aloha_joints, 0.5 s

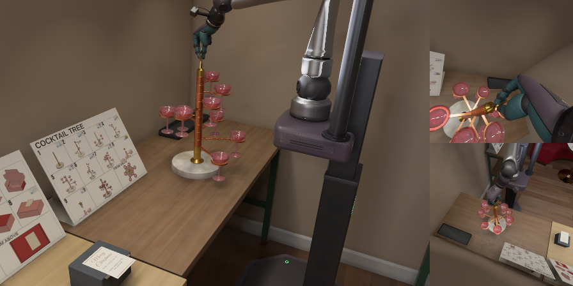R joints 65 4 77 104 -37 52 61, 508 10 492, 1 0 -100, 85 -53 1, 0, tips 9 37 123, 22 43 122, 7 58 126, -10 43 56, -22 41 51. Torso joints 782. Base. Camera -151 1326 775, 37 -84 -41, -90 -42 6
[1.132, 0.072, 1.347, 1.808, -0.645, 0.907, 1.058, 0.00, 0.009, 0.037, 0.123, 0.022, 0.043, 0.122, 0.007, 0.058, 0.126, -0.010, 0.043, 0.056, -0.022, 0.041, 0.051, 0.782, 0.000, 0.000, 0.000]

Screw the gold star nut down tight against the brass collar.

[1.127, 0.074, 1.343, 1.806, -0.648, 0.926, 1.071, 0.00, 0.009, 0.036, 0.123, 0.022, 0.044, 0.122, 0.007, 0.059, 0.126, -0.010, 0.043, 0.055, -0.021, 0.041, 0.052, 0.782, 0.000, 0.000, 0.001]
